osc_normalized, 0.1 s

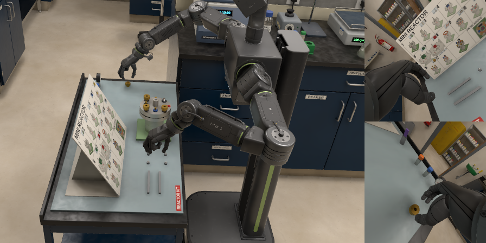R 549 -380 62, 0 -1 -100, 94 35 0, 35, tips 12 16 105, 20 63 106, 5 63 105, -8 34 55, -18 33 50. L 408 371 207, 0 0 -100, -100 0 0, 33, tips 12 -17 104, 20 -62 106, 5 -62 105, -8 -34 55, -18 -33 50. Base. Camera 452 1534 1146, -8 -82 -57, -100 4 8

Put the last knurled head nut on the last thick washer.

[0.001, 0.006, -0.032, 0.000, 0.000, 0.000, 0.13, 0.000, 0.000, 0.000, 0.000, 0.000, 0.000, 0.000, 0.000, 0.000, 0.000, 0.000, 0.000, 0.000, 0.000, 0.000, 0.000, 0.000, 0.000, 0.000, 0.000, 0.000, 0.20, 0.000, 0.000, 0.000, 0.000, 0.000, 0.000, 0.000, 0.000, 0.000, 0.000, 0.000, 0.000, 0.000, 0.000, 0.000, 0.000, 0.000, 0.000]
